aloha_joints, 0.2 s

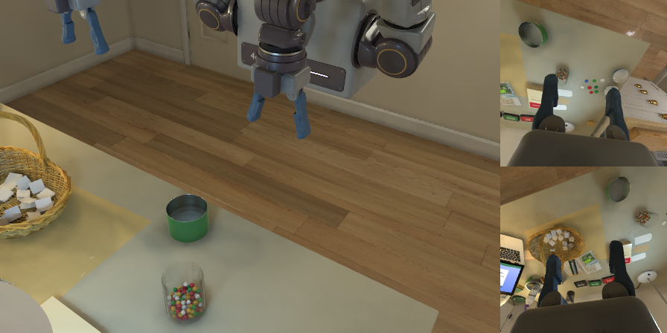R joints 156 -1 4 74 6 -83 -2, 444 -203 1140, 0 0 -100, 0 100 0, 72. L joints 164 0 14 98 11 -67 4, 393 162 1082, 0 0 -100, 0 100 0, 72. Torso joints 505. Base. Camera 906 464 1433, -66 -46 -59, -57 82 1
[2.864, 0.006, 0.251, 1.702, 0.189, -1.166, 0.067, 1.00, 2.731, -0.016, 0.074, 1.287, 0.110, -1.444, -0.035, 1.00, 0.505, 0.000, 0.000, 0.000]

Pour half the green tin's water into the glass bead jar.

[2.865, 0.006, 0.251, 1.703, 0.188, -1.165, 0.067, 1.00, 2.731, -0.017, 0.073, 1.287, 0.110, -1.443, -0.035, 1.00, 0.505, -0.001, 0.001, 0.000]
